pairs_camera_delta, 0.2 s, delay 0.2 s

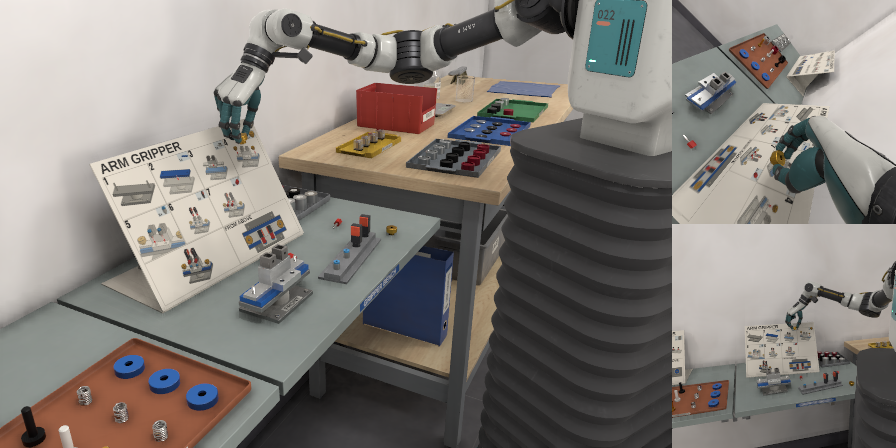R -199 -189 1218, -12 85 52, -50 40 -77, 16, tips 15 33 123, 24 65 125, 6 62 124, -10 43 56, -22 42 51. Base. Camera 591, -1 -91 -41

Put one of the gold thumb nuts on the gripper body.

position x=+6 y=+31 z=-1 rotation rx=+4.0 ry=+8.5 rz=+1.3 grip=-15 thumb thumb_x=+2 thumb_y=+17 thumb_z=-5 index index_x=-2 index_y=-12 index_z=-4 middle middle_x=+0 middle_y=-5 middle_z=-2 ring ring_x=+0 ring_y=+0 ring_z=+0 little little_x=+1 little_y=-1 little_z=+1 | base forward=+0 left=+0 turn_left=+0.0
